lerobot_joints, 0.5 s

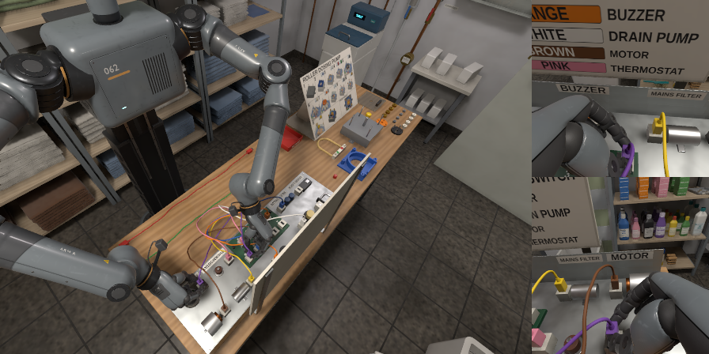R joints 67 73 -103 93 -134 6 -72, 553 -221 65, 6 61 -79, 95 -29 -15, 1, tips 17 34 123, 25 59 125, 6 45 64, -14 43 57. L joints 71 34 -91 78 -135 40 -59, 600 -42 66, 5 -55 -83, -90 -38 20, 2, tips 14 -34 123, 25 -59 125, 6 -46 63, -14 -43 56. Torso joints 798. Base. Camera 791 -278 858, -36 49 -79, 75 66 8
{"right_j1.pos": 66.6, "right_j2.pos": 73.3, "right_j3.pos": -103.0, "right_j4.pos": 93.1, "right_j5.pos": -134.4, "right_j6.pos": 6.2, "right_j7.pos": -72.2, "right_grip.pos": 2, "right_thumb_x.pos": 16.7, "right_thumb_y.pos": 34.0, "right_thumb_z.pos": 123.3, "right_index_x.pos": 24.6, "right_index_y.pos": 59.0, "right_index_z.pos": 124.9, "right_middle_x.pos": 5.6, "right_middle_y.pos": 45.0, "right_middle_z.pos": 63.5, "right_ring_x.pos": -13.5, "right_ring_y.pos": 42.5, "right_ring_z.pos": 56.7, "left_j1.pos": 71.5, "left_j2.pos": 34.0, "left_j3.pos": -91.3, "left_j4.pos": 77.7, "left_j5.pos": -135.5, "left_j6.pos": 40.2, "left_j7.pos": -59.3, "left_grip.pos": 2, "left_thumb_x.pos": 14.0, "left_thumb_y.pos": -33.9, "left_thumb_z.pos": 123.2, "left_index_x.pos": 24.6, "left_index_y.pos": -59.3, "left_index_z.pos": 124.7, "left_middle_x.pos": 5.6, "left_middle_y.pos": -45.6, "left_middle_z.pos": 62.9, "left_ring_x.pos": -13.5, "left_ring_y.pos": -42.6, "left_ring_z.pos": 56.3, "t1.pos": 797.6, "forward.pos": 0.0, "left.pos": 0.0, "turn_left.pos": 0.0}

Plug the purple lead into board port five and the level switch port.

{"right_j1.pos": 65.1, "right_j2.pos": 72.0, "right_j3.pos": -102.3, "right_j4.pos": 91.3, "right_j5.pos": -135.0, "right_j6.pos": 5.6, "right_j7.pos": -72.1, "right_grip.pos": 0, "right_thumb_x.pos": 22.8, "right_thumb_y.pos": 54.6, "right_thumb_z.pos": 116.0, "right_index_x.pos": 22.6, "right_index_y.pos": 37.0, "right_index_z.pos": 114.9, "right_middle_x.pos": 5.6, "right_middle_y.pos": 45.0, "right_middle_z.pos": 63.5, "right_ring_x.pos": -13.3, "right_ring_y.pos": 41.8, "right_ring_z.pos": 56.4, "left_j1.pos": 70.6, "left_j2.pos": 32.1, "left_j3.pos": -91.7, "left_j4.pos": 74.9, "left_j5.pos": -135.4, "left_j6.pos": 39.4, "left_j7.pos": -60.0, "left_grip.pos": 0, "left_thumb_x.pos": 18.1, "left_thumb_y.pos": -49.9, "left_thumb_z.pos": 118.2, "left_index_x.pos": 23.6, "left_index_y.pos": -44.3, "left_index_z.pos": 118.7, "left_middle_x.pos": 5.6, "left_middle_y.pos": -45.6, "left_middle_z.pos": 63.0, "left_ring_x.pos": -13.4, "left_ring_y.pos": -42.7, "left_ring_z.pos": 56.3, "t1.pos": 797.4, "forward.pos": 0.1, "left.pos": 0.0, "turn_left.pos": 0.0}
